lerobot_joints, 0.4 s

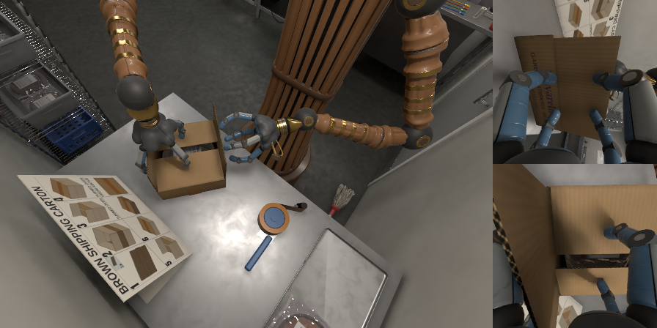R joints 41 78 -96 94 78 -84 -39, 712 -190 999, 0 1 -100, -4 100 1, 149, tips 0 -84 179, 85 0 178, 1 84 178, -85 0 179. L joints 83 42 -133 130 -14 -30 -91, 556 -29 1023, 72 -65 -25, 60 40 69, 98, tips 0 59 179, 59 0 179, 0 -59 179, -59 0 179. Torso joints 453. Base. Camera 904 209 1700, -41 -18 -89, -56 82 9
{"right_j1.pos": 41.5, "right_j2.pos": 77.7, "right_j3.pos": -96.4, "right_j4.pos": 93.7, "right_j5.pos": 77.9, "right_j6.pos": -84.0, "right_j7.pos": -39.0, "right_grip.pos": 76, "right_thumb_x.pos": 0.0, "right_thumb_y.pos": -84.5, "right_thumb_z.pos": 179.0, "right_index_x.pos": 84.6, "right_index_y.pos": -0.3, "right_index_z.pos": 178.4, "right_middle_x.pos": 1.3, "right_middle_y.pos": 83.9, "right_middle_z.pos": 177.8, "right_ring_x.pos": -85.2, "right_ring_y.pos": -0.1, "right_ring_z.pos": 178.7, "left_j1.pos": 83.0, "left_j2.pos": 41.9, "left_j3.pos": -133.3, "left_j4.pos": 129.9, "left_j5.pos": -14.0, "left_j6.pos": -29.9, "left_j7.pos": -90.8, "left_grip.pos": 50, "left_thumb_x.pos": 0.0, "left_thumb_y.pos": 59.1, "left_thumb_z.pos": 179.0, "left_index_x.pos": 59.4, "left_index_y.pos": -0.2, "left_index_z.pos": 178.9, "left_middle_x.pos": 0.3, "left_middle_y.pos": -58.9, "left_middle_z.pos": 178.9, "left_ring_x.pos": -58.9, "left_ring_y.pos": -0.2, "left_ring_z.pos": 178.7, "t1.pos": 453.5, "forward.pos": 0.0, "left.pos": 0.0, "turn_left.pos": 0.0}

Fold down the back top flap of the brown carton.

{"right_j1.pos": 41.1, "right_j2.pos": 77.4, "right_j3.pos": -97.3, "right_j4.pos": 93.5, "right_j5.pos": 76.8, "right_j6.pos": -83.7, "right_j7.pos": -39.1, "right_grip.pos": 77, "right_thumb_x.pos": 0.0, "right_thumb_y.pos": -84.5, "right_thumb_z.pos": 179.0, "right_index_x.pos": 84.4, "right_index_y.pos": -0.2, "right_index_z.pos": 178.9, "right_middle_x.pos": -0.7, "right_middle_y.pos": 85.3, "right_middle_z.pos": 179.0, "right_ring_x.pos": -85.0, "right_ring_y.pos": -0.1, "right_ring_z.pos": 178.7, "left_j1.pos": 65.9, "left_j2.pos": 38.4, "left_j3.pos": -114.7, "left_j4.pos": 130.7, "left_j5.pos": 9.6, "left_j6.pos": -55.3, "left_j7.pos": -105.4, "left_grip.pos": 50, "left_thumb_x.pos": 0.0, "left_thumb_y.pos": 59.3, "left_thumb_z.pos": 179.0, "left_index_x.pos": 59.8, "left_index_y.pos": -0.2, "left_index_z.pos": 179.0, "left_middle_x.pos": 0.3, "left_middle_y.pos": -59.3, "left_middle_z.pos": 179.0, "left_ring_x.pos": -59.3, "left_ring_y.pos": -0.2, "left_ring_z.pos": 178.8, "t1.pos": 452.2, "forward.pos": -0.1, "left.pos": 0.1, "turn_left.pos": 0.1}
